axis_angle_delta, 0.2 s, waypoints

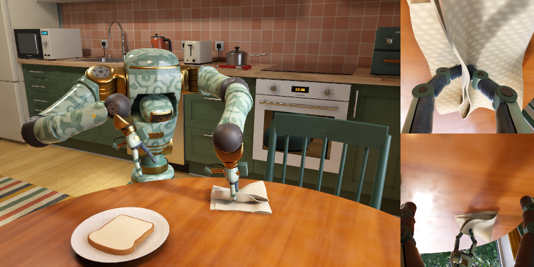R 400 -76 82, 21 36 -91, -86 50 0, 83, tips 0 -50 96, 0 50 97. L 524 123 28, -19 23 -95, -82 50 29, 0, tips 0 3 98, 0 -7 97. Camera 1219 -195 417, -91 29 -29, 31 95 0

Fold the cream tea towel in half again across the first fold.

right position: 0.0 0.0 0.0; thumb: 0.0 0.0 0.1; index: 0.0 0.0 0.0
left position: 0.3 -0.4 -0.1; rotation: 0.08 -0.77 -0.64 3.1; thumb: 0.0 -3.2 -3.0; index: 0.0 3.9 -4.3
